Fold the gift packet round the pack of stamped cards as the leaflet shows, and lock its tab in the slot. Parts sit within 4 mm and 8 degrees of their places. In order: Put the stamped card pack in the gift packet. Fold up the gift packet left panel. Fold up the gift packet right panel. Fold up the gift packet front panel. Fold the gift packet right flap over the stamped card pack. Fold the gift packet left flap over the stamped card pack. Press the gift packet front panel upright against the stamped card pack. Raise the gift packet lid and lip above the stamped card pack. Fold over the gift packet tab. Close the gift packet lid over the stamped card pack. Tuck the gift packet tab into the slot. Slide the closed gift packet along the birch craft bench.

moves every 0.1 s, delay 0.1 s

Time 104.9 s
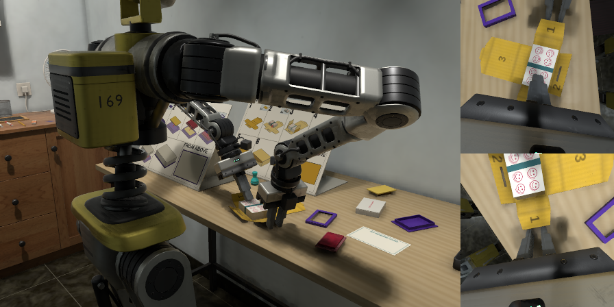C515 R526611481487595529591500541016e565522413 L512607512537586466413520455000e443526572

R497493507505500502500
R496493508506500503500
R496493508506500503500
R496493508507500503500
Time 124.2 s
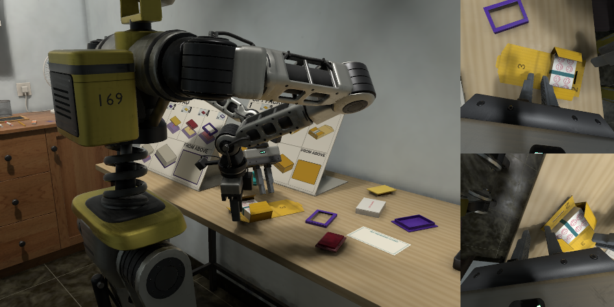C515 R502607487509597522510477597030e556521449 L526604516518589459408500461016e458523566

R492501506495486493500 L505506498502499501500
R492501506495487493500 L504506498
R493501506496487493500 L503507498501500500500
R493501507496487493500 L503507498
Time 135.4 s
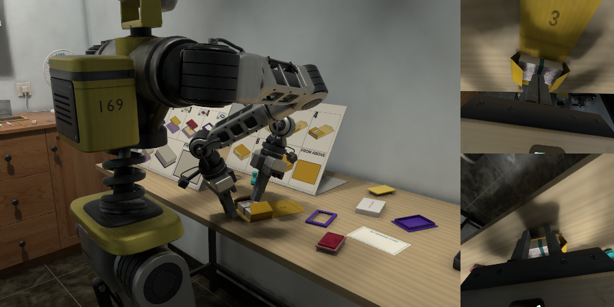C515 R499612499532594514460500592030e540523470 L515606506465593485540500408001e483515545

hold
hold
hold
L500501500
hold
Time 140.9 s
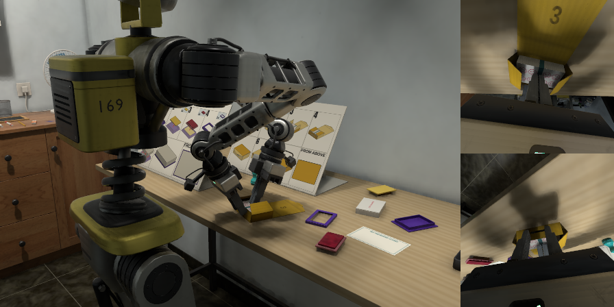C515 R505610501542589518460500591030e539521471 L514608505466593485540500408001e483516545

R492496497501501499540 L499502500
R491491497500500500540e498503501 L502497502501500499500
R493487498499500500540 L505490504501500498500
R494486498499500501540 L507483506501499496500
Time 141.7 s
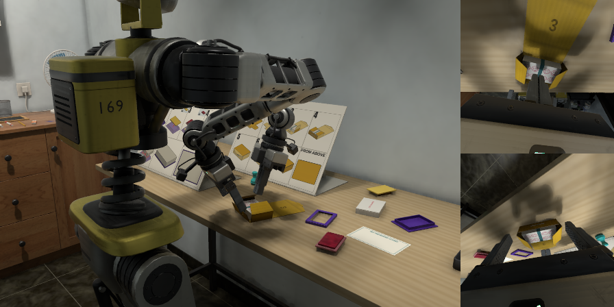C515 R501601500541590518460500592108e540518470 L518598509472595488540500408001e481507548

R507491503498500504500 L506478516502500496500
R510493504498500504500 L504479519502500496500
R513496505498500505500 L504480521502500496500
R515497507498500505500 L504480523501500496500
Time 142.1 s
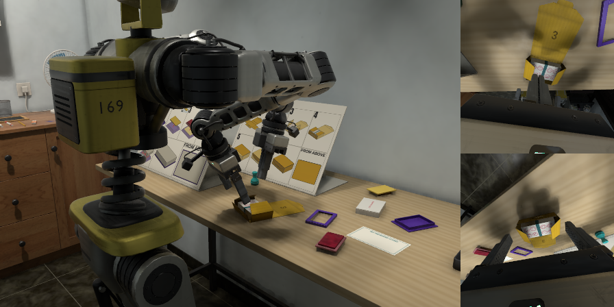C515 R504598501535592515460500592108e545515465 L520589516478597491540500408001e476500552

R515498507498500506500 L504480524501500496500
R516499507498500506500 L503480525502500496500
R518501507497500505500 L503480525502500496500
R520502508497500505500 L503481525502500496500
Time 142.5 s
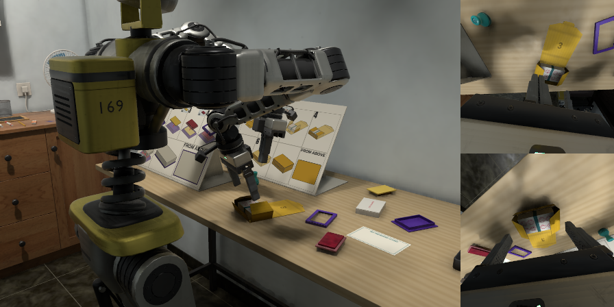C515 R511597504528595512460500592108e550514460 L522580526484598493540500408001e470495556

R520503510498500505500 L504481524502500496500
R521503510498500506500 L504481523502500496500
R521503509498500506500 L504481522502500496500e489488505
R521503508498501505500 L503483521502500497500
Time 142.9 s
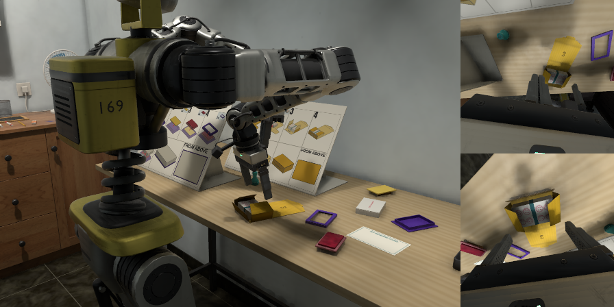C515 R520598508520598508460500592108e554514454 L524572537490599495540500408001e464490559

R520503508498500505500 L503483520502500497500
R520503509498500505500 L502485519502500496500
R520503509498500505500 L503485519502500496500
R518504508498500505500 L503487517502500496500
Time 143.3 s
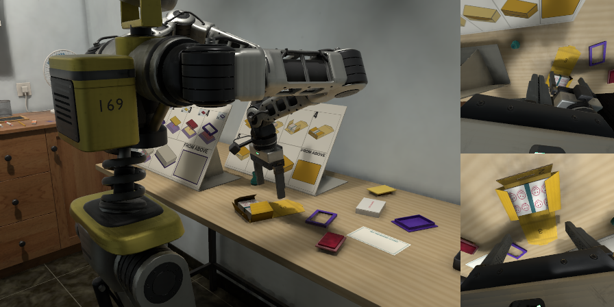C515 R529600511512599505460500592108e555515452 L525565545496600498540500408001e460487561

R518505508498500505500 L503488514501500496500
R517506507498500504500 L501493508
R516507507498500503500 L500498503501500499500
R515509506499500503500 L500500500
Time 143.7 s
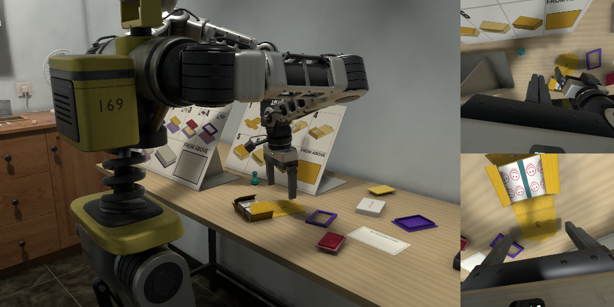C515 R536602514505600502460500592108e555518451 L526561550500600499540499408001e457486562

R513511505499500503500
R512511505499500502500
R510510506499500502500
R509511504
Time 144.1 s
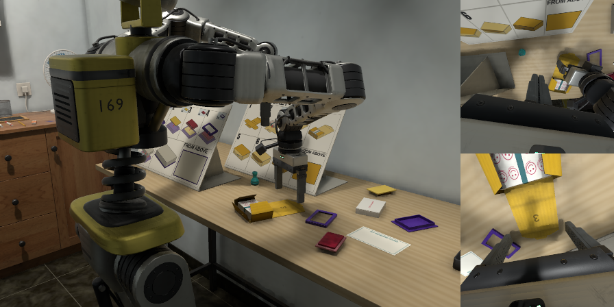C515 R542606517501600500460500592108e554523452 L526561550500600500540500408001e457486562

R506511502
R503507501
R501502501
hold
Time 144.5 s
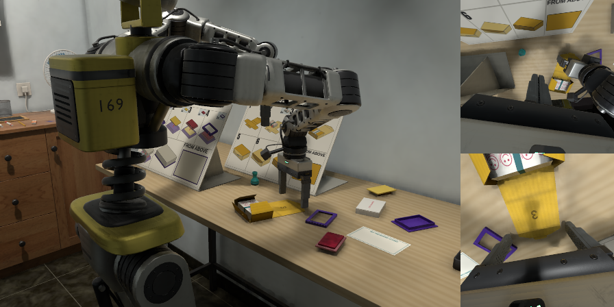C515 R544610518501600500460500592108e553525453 L526561550500600500540500408001e457486562

hold
R500503500
R500506500
R500508500
R500507500500499501500
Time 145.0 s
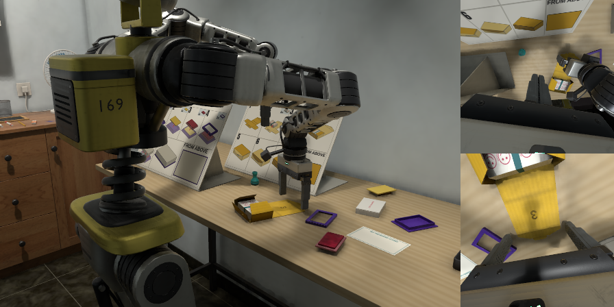C515 R544611518501600500461500592108e553525453 L526561550500600500540500408001e457486562

hold
hold
hold
R500501500
R500502500500501500500
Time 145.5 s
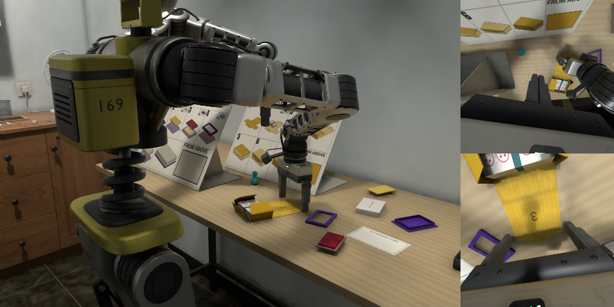C515 R544613518500600500460500592108e553527453 L526561550500600500540500408001e457486562

R500502500
R500502500
hold
R500502500
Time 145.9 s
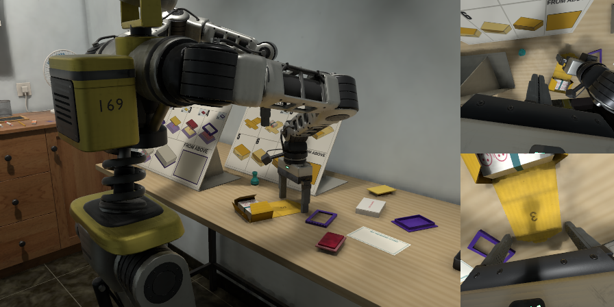C515 R544613518500600500461500592108e553527453 L526561550500600500540500408001e457486562

hold
R500502500
R500502500
R500502500
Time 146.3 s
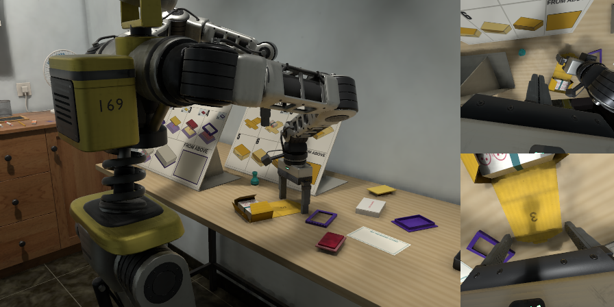C515 R544614518500600500460500592108e552528453 L526561550500600500540500408001e457486562

R500502500
R500503500
R500500500
hold
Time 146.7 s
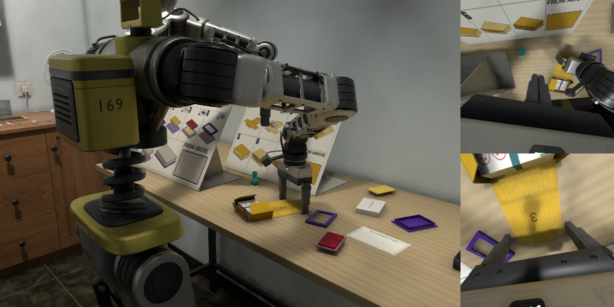C515 R544614518500600500460500592108e552528454 L525561550500600500540500408001e457486562

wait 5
R500501500
hold
R500502500500499500500
R500502500500499500497
